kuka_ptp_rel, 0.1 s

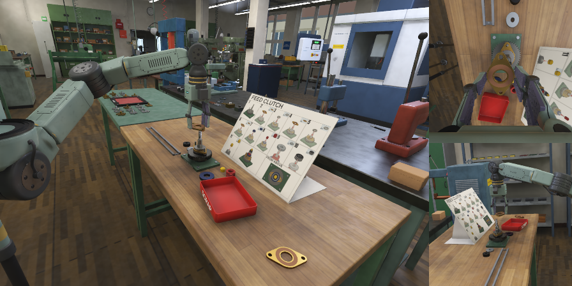R joints -60 115 81 79 66 102 -117, 751 155 1040, 1 0 -100, 100 6 1, 55. Torso joints 618. Base. Camera 406 -575 1304, 46 80 -39, 87 -49 4

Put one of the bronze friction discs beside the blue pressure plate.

PTP_REL {A1 -1.76, A2 -0.34, A3 -0.54, A4 5.28, A5 -0.51, A6 -1.73, A7 -3.27}
GRIP(49.1)
